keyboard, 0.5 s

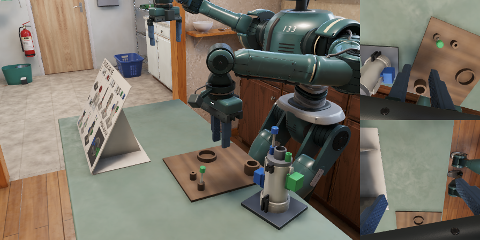R -61 213 1244, 0 100 -1, 81 0 59, 110. L 94 374 715, 4 100 3, -48 0 88, 30. Base. Camera 546, -1 40 91, 100 3 0

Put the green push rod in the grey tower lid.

L> a44 f53 w15 k1 e1 j1
